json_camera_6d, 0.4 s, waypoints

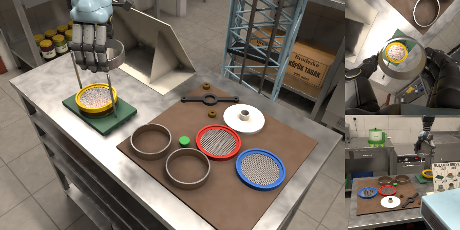R -198 -180 839, 0 72 70, -14 69 -71, 117, tips 0 -72 176, 30 62 178, 0 68 178, -30 61 178. Base. Camera 718, -1 -72 -69
{"arm": {"position": [-0.198, -0.180, 0.839], "rotation": [0.990, 0.100, -0.102, -0.143, 0.690, -0.710], "gripper": 0.117, "thumb": [0.000, -0.072, 0.176], "index": [0.030, 0.062, 0.178], "middle": [0.000, 0.068, 0.178], "ring": [-0.030, 0.061, 0.178]}, "base": [0.000, 0.000, 0.000]}

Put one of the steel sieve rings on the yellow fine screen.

{"arm": {"position": [-0.255, -0.190, 0.887], "rotation": [0.988, 0.112, -0.103, -0.151, 0.688, -0.710], "gripper": 0.102, "thumb": [0.000, -0.056, 0.177], "index": [0.030, 0.054, 0.178], "middle": [0.000, 0.060, 0.179], "ring": [-0.030, 0.051, 0.178]}, "base": [0.000, 0.000, 0.000]}
